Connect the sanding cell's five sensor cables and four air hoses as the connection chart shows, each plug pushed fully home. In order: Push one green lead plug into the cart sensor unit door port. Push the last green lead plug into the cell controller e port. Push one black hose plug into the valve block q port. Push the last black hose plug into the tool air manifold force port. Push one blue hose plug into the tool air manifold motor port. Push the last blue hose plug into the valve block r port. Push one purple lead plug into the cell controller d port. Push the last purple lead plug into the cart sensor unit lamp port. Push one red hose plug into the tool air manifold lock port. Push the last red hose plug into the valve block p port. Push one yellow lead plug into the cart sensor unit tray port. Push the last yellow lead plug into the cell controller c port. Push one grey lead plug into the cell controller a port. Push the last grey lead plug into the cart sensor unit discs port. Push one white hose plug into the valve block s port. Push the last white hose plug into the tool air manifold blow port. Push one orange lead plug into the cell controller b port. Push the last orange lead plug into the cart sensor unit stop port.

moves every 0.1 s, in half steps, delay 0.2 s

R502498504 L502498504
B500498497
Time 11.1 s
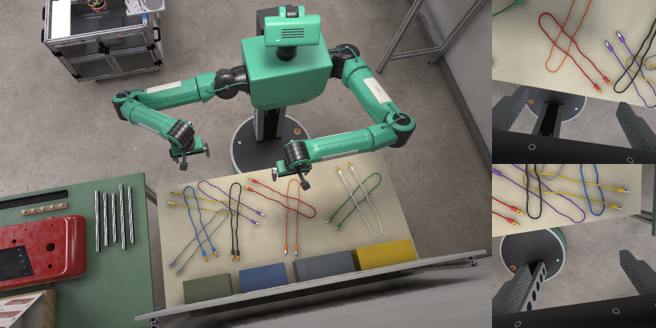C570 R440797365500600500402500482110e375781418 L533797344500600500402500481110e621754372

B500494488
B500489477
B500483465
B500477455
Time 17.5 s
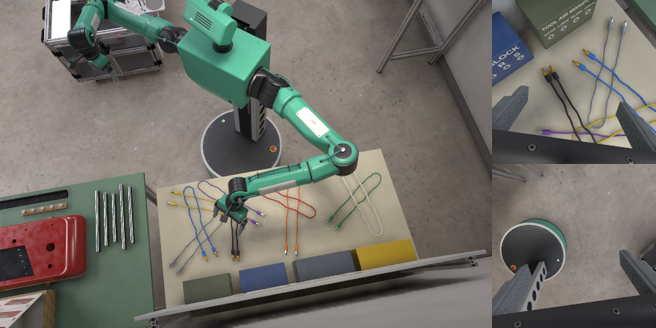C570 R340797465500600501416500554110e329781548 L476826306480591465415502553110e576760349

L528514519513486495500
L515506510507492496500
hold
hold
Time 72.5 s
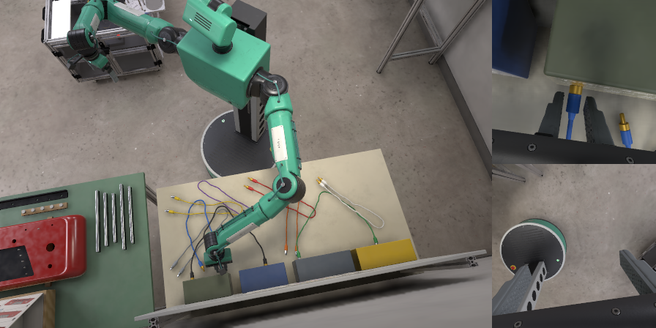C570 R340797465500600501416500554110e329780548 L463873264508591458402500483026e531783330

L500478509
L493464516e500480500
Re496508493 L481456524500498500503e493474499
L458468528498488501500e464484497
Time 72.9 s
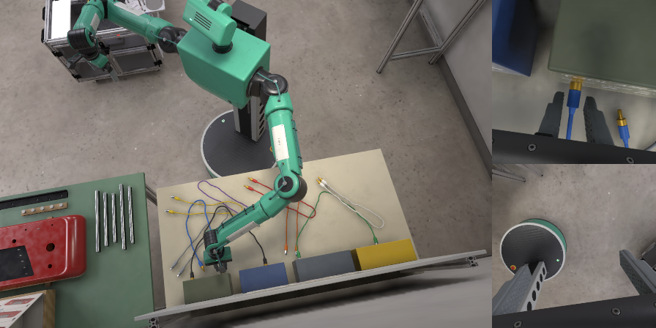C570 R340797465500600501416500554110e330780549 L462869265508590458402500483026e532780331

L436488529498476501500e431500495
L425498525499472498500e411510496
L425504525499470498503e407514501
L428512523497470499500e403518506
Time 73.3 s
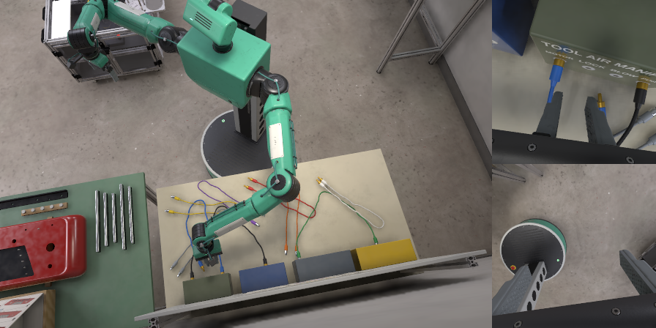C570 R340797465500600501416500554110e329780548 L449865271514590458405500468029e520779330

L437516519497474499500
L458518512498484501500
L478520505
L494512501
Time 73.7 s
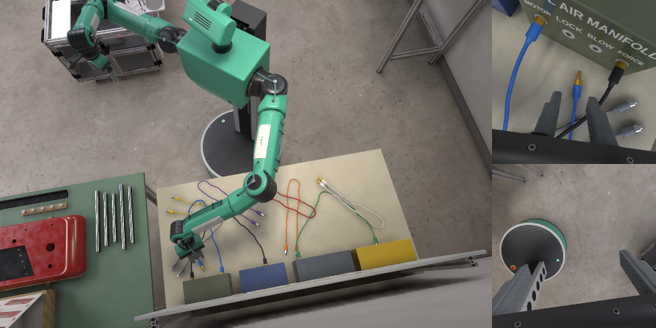C570 R340797465500600501416500554110e329780548 L435868275522589460413500451032e503783332

L500502500500500500500
hold
hold
L511498499503500510500
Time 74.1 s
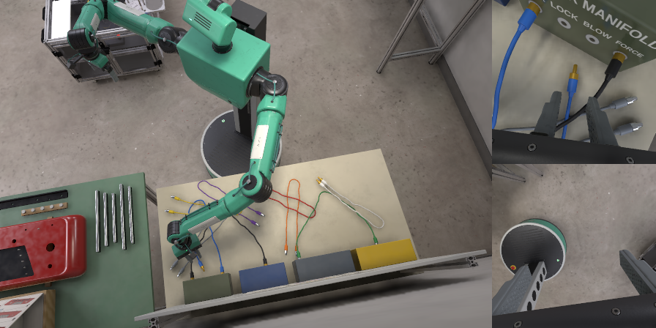C570 R340797465500600501416500554110e329780548 L434870275522589461413500451032e501784332

L519500497509500520497
L524502494513502527500
L522504495514502529497
L516512491512502530500e551514497
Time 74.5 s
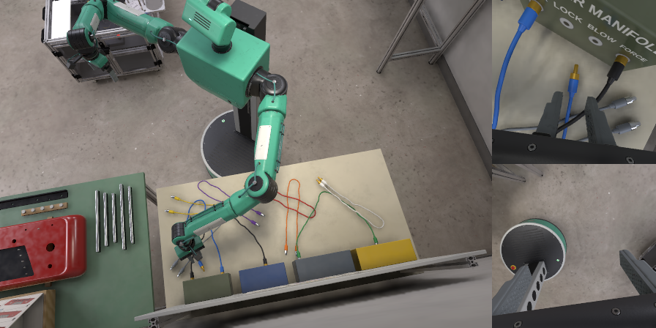C570 R340797465500600501416500554110e329780548 L437870274510593466413492451029e510785331

Re496508493 L507524492510504526497
L500540488506502515500
L498552485503500505500
L497550486
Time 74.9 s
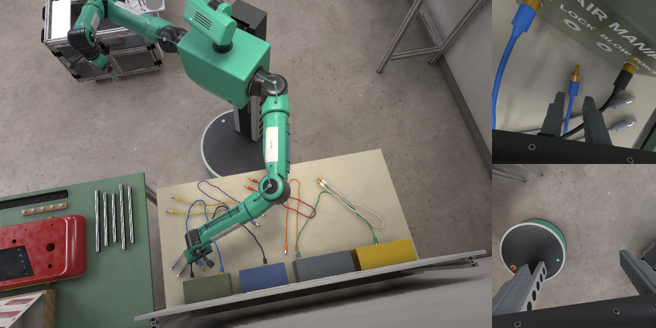C570 R340797465500600501416500554110e329781548 L438876272493596473415480451023e518790330

L500542491
L500524496
L504508498
hold
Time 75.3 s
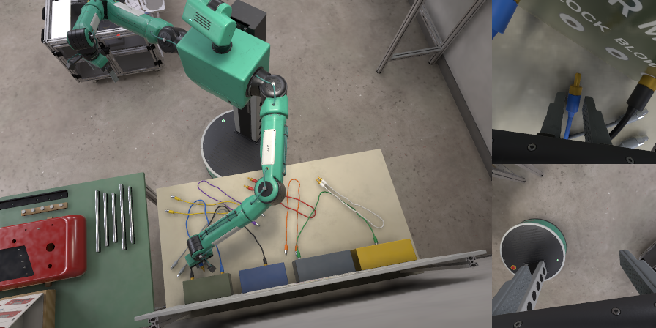C570 R340797465500600501416500554110e329780548 L438885270493596474415480451023e514796331

hold
L501498502500500500497
hold
L503498501500500500497
hold
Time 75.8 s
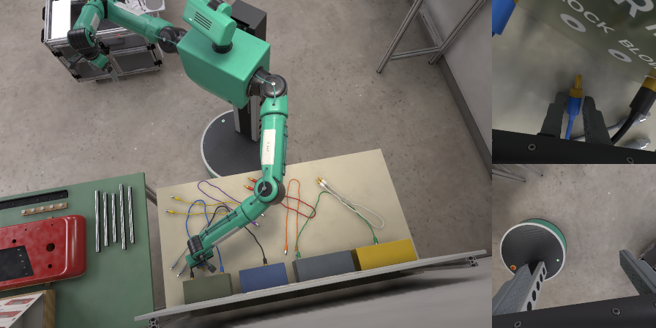C570 R340797465500600501416500554110e329780548 L438885270493596473415480451020e514796331

L503498501500500500497
hold
hold
hold
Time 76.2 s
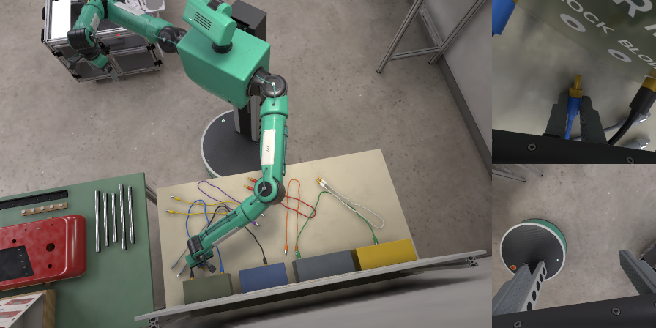C570 R340797465500600501416500554110e329780548 L438885269493596474415481451016e514796331

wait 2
L501486502499500503492
L503470501499502503492e505482497
L511444503500502500492e516468496
L521426509501504497500e527460494
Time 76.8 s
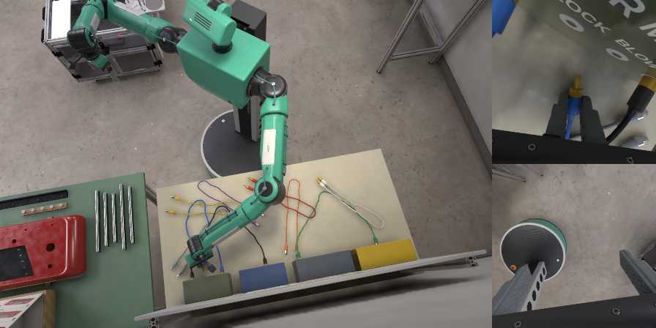C570 R340797465500600501416500554110e329780548 L438883269492596473415479452015e515794331

L539416513504510495500e544454496
L558420518505514493500e559456499
L574434523505516493500e572462506
L589454529504516491500e584470511
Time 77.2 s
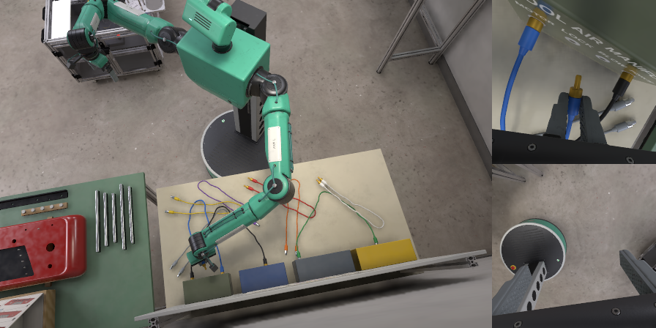C570 R340797465500600501416500554110e330780549 L445866272494597475411483457015e526784330

L599474530504516491500e586482514
L602492533504516491500e583488518
L605502533504516491500
L601506531504516491500
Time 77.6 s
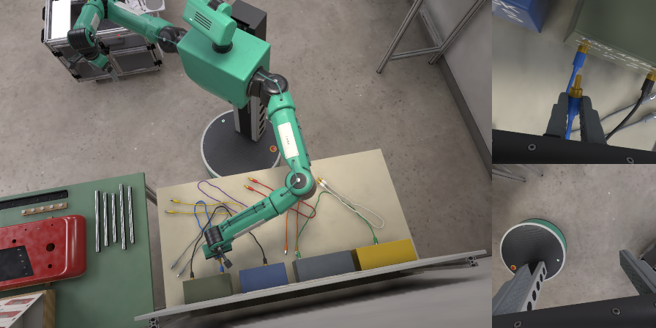C570 R340797465500600501416500554110e330780549 L466859278497598478406490469015e546779333

L600512525503516489500
L593518515501514490500
L581528499502510492500
L564534483503506496500e522510511
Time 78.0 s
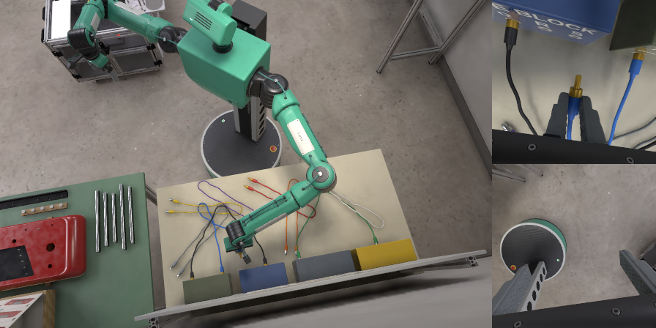C570 R340797465500600501416500554110e329780548 L487862283501598480402497480015e563779339

L543536474501504497500e503510501
L524534473e491510496
L512528480
L505516488
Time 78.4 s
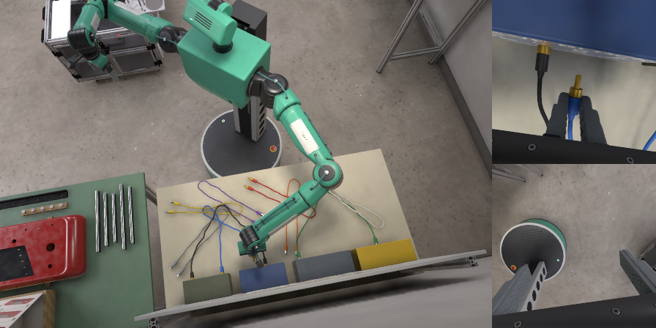C570 R340797465500600501416500554110e329780549 L497870278503598481401500483015e565782340

L503504496498500501500
hold
hold
hold
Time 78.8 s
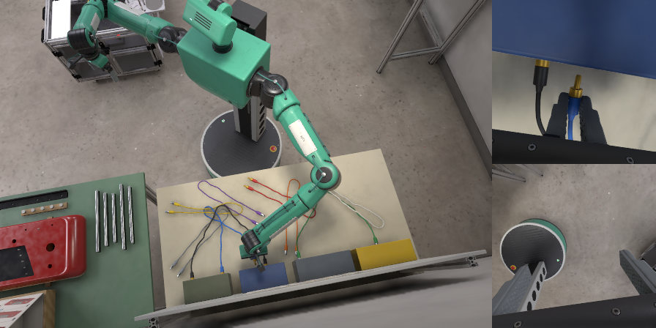C570 R340797465500600501416500554110e329780549 L498873276503598481401499483015e565783340

hold
hold
L499498503
hold
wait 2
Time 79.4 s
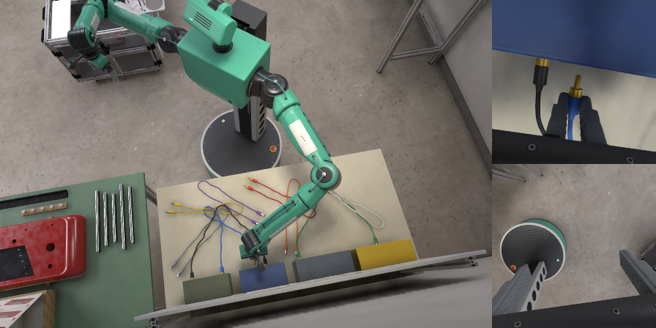C570 R340797465500600501416500554110e329780548 L498872277503598481401499483015e564783340

L501498497
L502498495
L502498492
L504498491
L505498493
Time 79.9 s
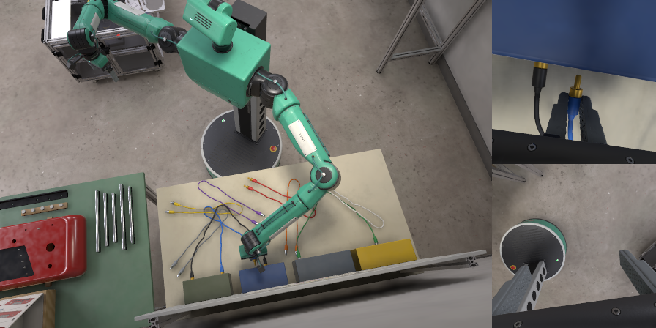C570 R340797465500600501416500554110e329780548 L498873275503598481401499483015e564783340

L503498494
L502498492
L504498491
L504498491
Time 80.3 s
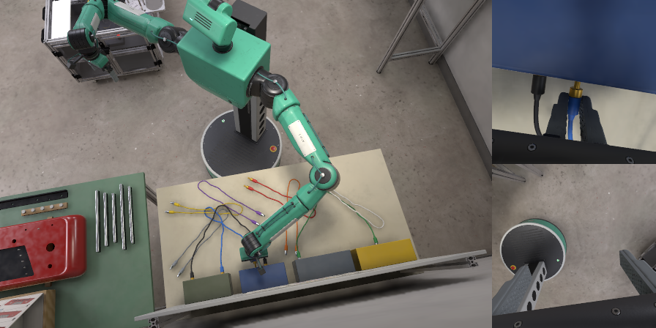C570 R340797465500600501416500554110e329780549 L498873273503598481401499483015e563783339

L503498489
L502498487497500499500
L504498486
L505500484
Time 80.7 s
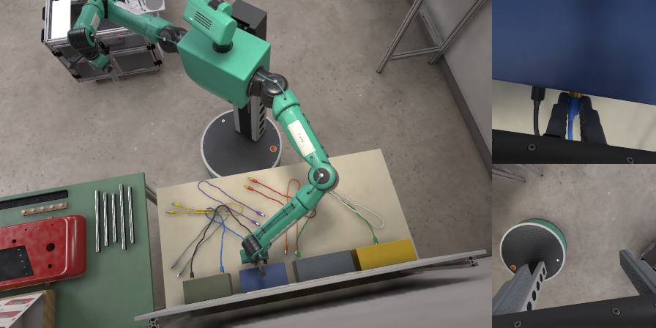C570 R340797465500600501416500554110e329780548 L499872272503598481402500483015e562783339

L503498485
L504498482
L505500479
L505500477
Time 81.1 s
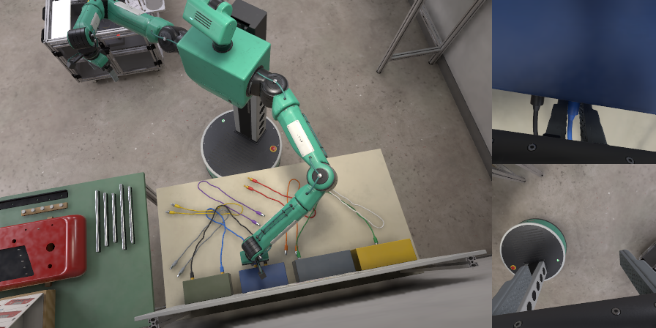C570 R340797465500600500416500554110e329780548 L499872270504598482402500483015e561784338

hold
L505498484
hold
hold
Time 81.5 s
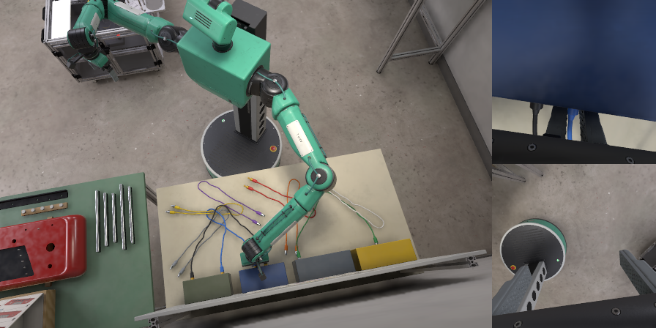C570 R340797465500600500416500554110e329781548 L499872269504598482402500483015e560784338

hold
hold
hold
hold
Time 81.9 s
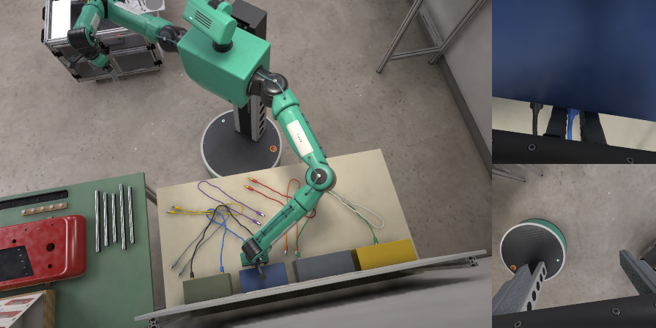C570 R340797465500600500416500554110e329781548 L499872269504598482402500483015e560784338

hold
hold
hold
hold
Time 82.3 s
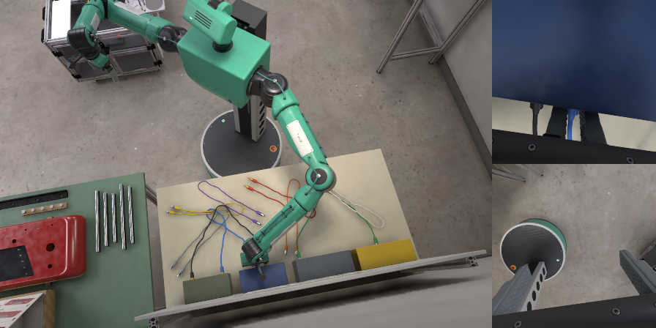C570 R340797465500600500416500554110e329781548 L499872269504598482402500483015e560784338

hold
hold
hold
hold
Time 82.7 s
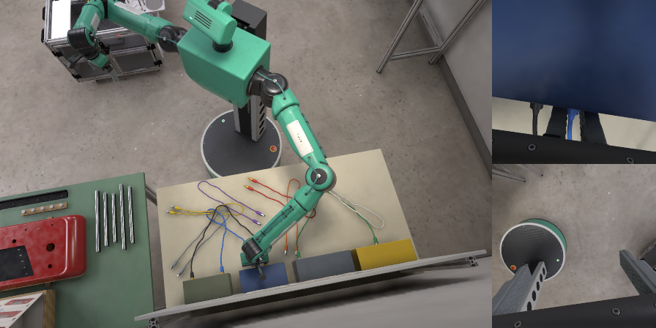C570 R340797465500600500416500554110e329781548 L499872269504598482402500483015e560784338

hold
hold
hold
hold
hold
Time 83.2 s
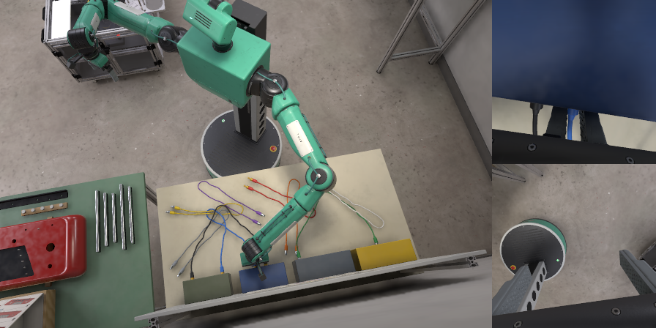C570 R340797465500600500416500554110e329781548 L499872269504598482402500483015e560784338

hold
hold
hold
hold
hold
